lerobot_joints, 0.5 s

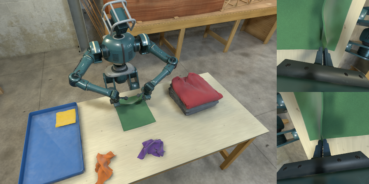R joints 82 38 -105 98 -77 78 -32, 373 -145 872, -38 9 -92, 93 -1 -38, 4. L joints 78 30 -99 94 -79 82 -29, 379 95 872, -38 -8 -92, -92 2 38, 5. Torso joints 427. Base. Camera 1317 -288 1938, -67 24 -70, 34 94 0
{"right_j1.pos": 82.5, "right_j2.pos": 38.3, "right_j3.pos": -105.3, "right_j4.pos": 98.3, "right_j5.pos": -76.5, "right_j6.pos": 77.9, "right_j7.pos": -32.0, "right_grip.pos": 4, "left_j1.pos": 77.7, "left_j2.pos": 30.2, "left_j3.pos": -98.6, "left_j4.pos": 93.6, "left_j5.pos": -79.3, "left_j6.pos": 81.9, "left_j7.pos": -28.8, "left_grip.pos": 4, "t1.pos": 427.4, "forward.pos": 0.0, "left.pos": 0.0, "turn_left.pos": 0.0}

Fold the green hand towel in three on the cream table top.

{"right_j1.pos": 81.3, "right_j2.pos": 36.3, "right_j3.pos": -105.2, "right_j4.pos": 93.4, "right_j5.pos": -75.7, "right_j6.pos": 78.7, "right_j7.pos": -34.9, "right_grip.pos": 6, "left_j1.pos": 76.6, "left_j2.pos": 28.8, "left_j3.pos": -98.6, "left_j4.pos": 89.5, "left_j5.pos": -78.6, "left_j6.pos": 82.4, "left_j7.pos": -31.5, "left_grip.pos": 6, "t1.pos": 427.3, "forward.pos": 0.0, "left.pos": -0.2, "turn_left.pos": 0.0}
